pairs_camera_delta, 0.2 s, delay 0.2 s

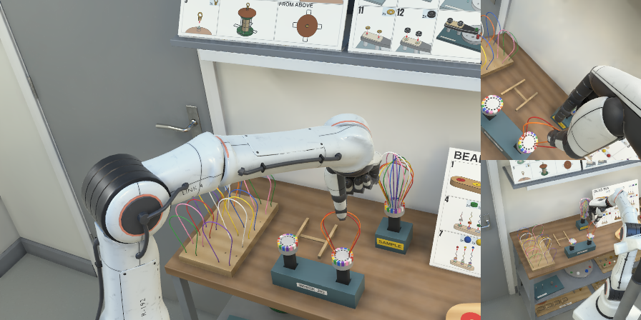R 223 100 1268, 11 81 58, 21 -59 78, 7, tips 21 46 177, 22 86 180, 9 62 103, -14 58 91, -31 56 82. Base. Camera 1098, -14 -81 -57

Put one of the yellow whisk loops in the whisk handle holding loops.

position x=-11 y=-21 z=-5 rotation rx=+0.3 ry=+0.6 rz=+0.3 grip=-4 thumb thumb_x=+0 thumb_y=+2 thumb_z=+0 index index_x=+0 index_y=-1 index_z=-1 middle middle_x=+0 middle_y=+0 middle_z=+2 ring ring_x=+0 ring_y=-1 ring_z=+2 little little_x=+1 little_y=-1 little_z=+2 | base forward=+0 left=+0 turn_left=+0.0
